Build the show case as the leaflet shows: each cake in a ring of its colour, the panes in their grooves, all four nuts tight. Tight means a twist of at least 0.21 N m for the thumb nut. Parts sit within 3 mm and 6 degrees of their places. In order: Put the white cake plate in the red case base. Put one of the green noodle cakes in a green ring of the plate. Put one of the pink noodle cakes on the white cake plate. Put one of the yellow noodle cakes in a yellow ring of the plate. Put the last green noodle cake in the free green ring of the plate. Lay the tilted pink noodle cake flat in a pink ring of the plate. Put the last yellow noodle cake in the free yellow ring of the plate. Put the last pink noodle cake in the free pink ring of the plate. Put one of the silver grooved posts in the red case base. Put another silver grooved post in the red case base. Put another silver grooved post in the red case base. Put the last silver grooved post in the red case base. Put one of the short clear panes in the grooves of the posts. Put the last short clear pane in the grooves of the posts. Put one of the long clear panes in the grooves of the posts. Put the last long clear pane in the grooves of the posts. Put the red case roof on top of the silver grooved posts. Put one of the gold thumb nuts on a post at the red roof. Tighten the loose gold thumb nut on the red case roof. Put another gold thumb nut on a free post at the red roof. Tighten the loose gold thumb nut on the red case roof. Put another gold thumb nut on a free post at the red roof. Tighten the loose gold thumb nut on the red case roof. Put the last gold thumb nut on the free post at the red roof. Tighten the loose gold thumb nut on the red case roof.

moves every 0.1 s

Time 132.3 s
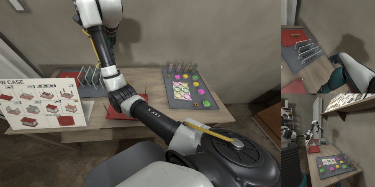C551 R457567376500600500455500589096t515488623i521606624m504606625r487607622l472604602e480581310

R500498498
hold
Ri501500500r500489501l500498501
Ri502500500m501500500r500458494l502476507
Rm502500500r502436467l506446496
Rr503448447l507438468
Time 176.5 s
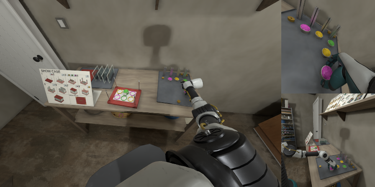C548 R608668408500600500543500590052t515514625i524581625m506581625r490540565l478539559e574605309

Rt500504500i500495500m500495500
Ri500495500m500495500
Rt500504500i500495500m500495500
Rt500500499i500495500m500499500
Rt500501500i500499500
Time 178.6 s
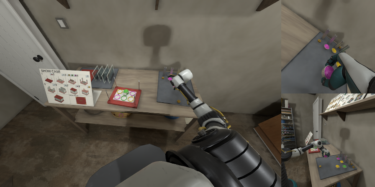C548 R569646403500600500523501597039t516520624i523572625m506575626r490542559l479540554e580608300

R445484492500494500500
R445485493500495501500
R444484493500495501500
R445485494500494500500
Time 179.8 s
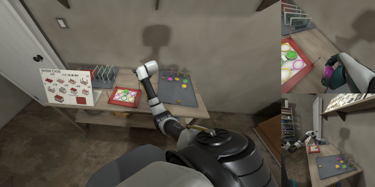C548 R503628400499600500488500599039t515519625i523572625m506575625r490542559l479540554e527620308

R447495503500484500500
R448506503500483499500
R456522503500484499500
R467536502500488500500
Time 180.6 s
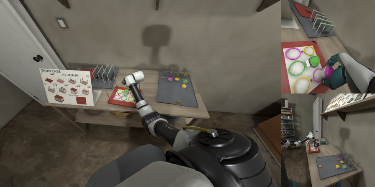C548 R479651402500600500459500591039t515519625i523572625m506575625r490542559l479540554e512618306

R501521498
R501508499
R500501499500500500500
hold
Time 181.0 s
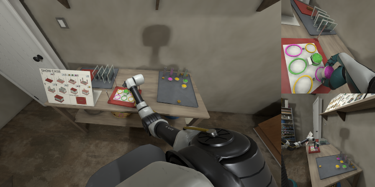C548 R479657402500600500458500591039t515519625i523572625m506575625r490542559l479540554e512619305

hold
R498505497
R496512496501500500500
R496516496
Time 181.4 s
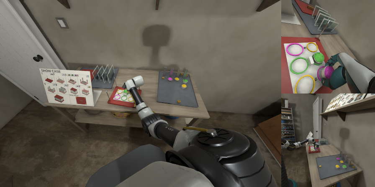C548 R478661401500600500458500591039t515519625i523572625m506575625r490542559l479540554e512619304

R498512498
R499507498
hold
hold
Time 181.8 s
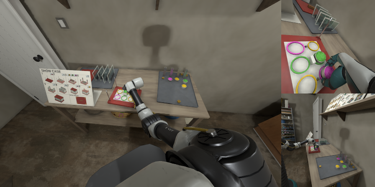C548 R478663402500600501458499591039t515519625i523571625m506574625r490542559l479540554e512620304

R499495498499504500500
R499490499499508500500
R498488500500513500500
R498489499500515500500
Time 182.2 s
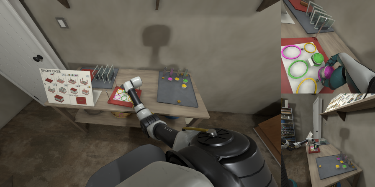C548 R477660402500600500471500596039t515519625i523571625m506574625r490542559l479540554e510620303

R499492498500516500500
R499494499500517500500
R499497500500517500500
R500499500500516500500
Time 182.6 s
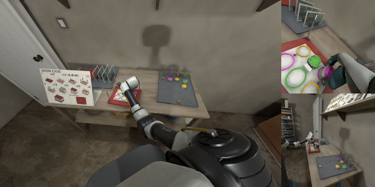C548 R478659402499600500494500600039t515519625i523571625m506574625r490542559l479540554e506619302

R500502500499515500500
R499505499499513500500
R499507499
R500509499500503499500
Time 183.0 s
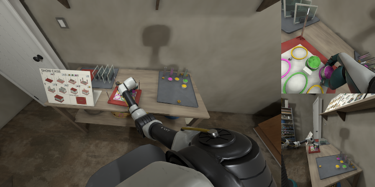C548 R477662402499600499509501600039t515519625i523571625m506574625r490542559l479540554e504617303

R500505499
R500501499501500500500
hold
hold
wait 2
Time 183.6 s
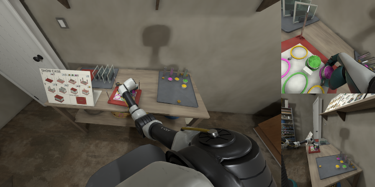C548 R477663402500600500509500600039t515519625i523571625m506574625r490542559l479540554e504617303

R500502498
R500504498
hold
hold
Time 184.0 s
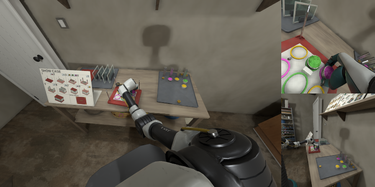C548 R477663403500600501509499600039t515519625i523571625m506574624r490542559l479540554e504617303

R500502498t500505499m500498500
R500499497t500502500m500499500
R500489498t500499500i500501500m500501500
R500476498t500497500i500504500m500503500
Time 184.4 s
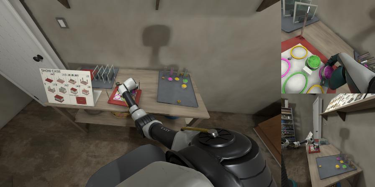C548 R478662402500600500509500600040t515518625i523571625m506575625r490542559l479540554e504617302

R500460499500502500500t500495500i500506500m500505500
R501451497500505500500t500493499i500510500m500508500r500500502l500500502
R504446496500507500500t500495500i500507500l500499504
R508445496499508500500i500506500
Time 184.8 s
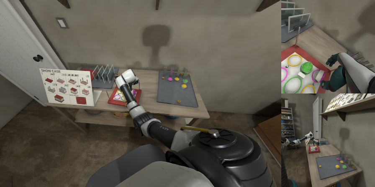C548 R479644402499600500515500599055t515512624i523580625m506582625r490542561l478540556e502615304

R517448494499510500500t500498500m500501501r500500502l501499503
R528455492499512500500t500497500i500504500m500502501l500500502
R540476487499513499500r500500502
R547496485499514499500m500502500r500500502l500500501
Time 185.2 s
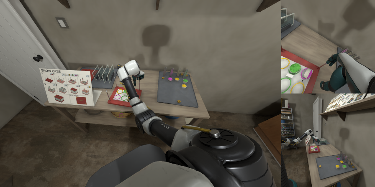C548 R492628398499600499533501594061t515508625i523585625m506585626r490542563l478539559e504614306

R551513484499515499500
R551519486500515500500
R551522488500516500500r500499501
R551522491500516500500
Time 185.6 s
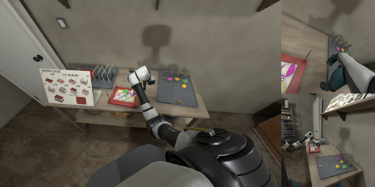C548 R513636393499600499553501585062t515508625i523585625m507586625r490541565l478539559e517622303

R551521492500516499500r500499501
R550521493500515499500
R549522493500514499500
R545523494500513500500
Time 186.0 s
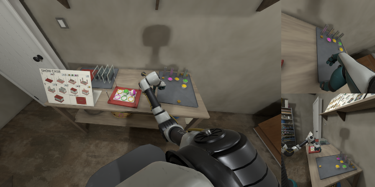C548 R534646390499600499570501572063t515508625i523585625m507586625r490540566l478539559e534626300

R534520496500510500500
R523515497500507500500
R510508498
hold
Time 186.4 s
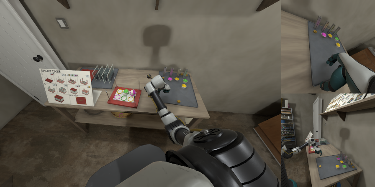C548 R542652389498600499576502565063t515508625i523585625m507586625r490540566l478539559e542627298

R499498499500501499500
hold
hold
hold
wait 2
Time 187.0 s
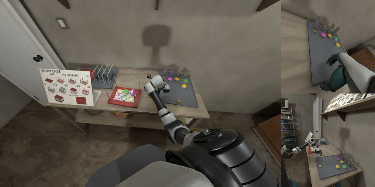C548 R542652389499600499576501565063t515508625i523585625m507586625r490540566l478539559e542627298

B499496503
B498489508
B497482515
B496475521
